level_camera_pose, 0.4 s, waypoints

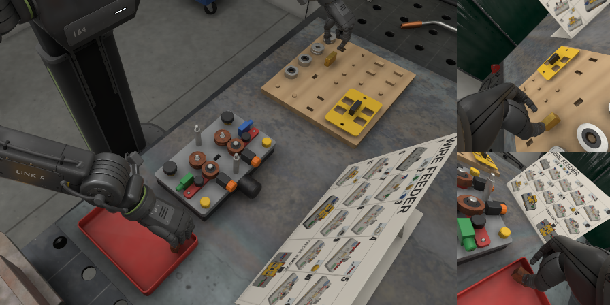R -104 708 307, 0 100 0, 96 0 -26, 11, tips 13 23 105, 13 56 106, 5 37 62, -9 34 55, -18 33 49. L 289 688 851, -1 100 1, -75 -1 66, 13, tips 12 -22 105, 13 -57 105, 6 -37 62, -8 -34 56, -18 -33 50. Base. Camera 778, 0 82 58, 100 0 0
R474677327500600500596500474011t500500500i500500500m500500500r500500500l500500500 L572672463499600501425499566013t500500500i500500500m500500500r500500500l500500500 B500500500

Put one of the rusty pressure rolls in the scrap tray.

R485665346500600500600500492031t500487500i500513500r500500499l501499500 L572672463499600501425499566012m499500500
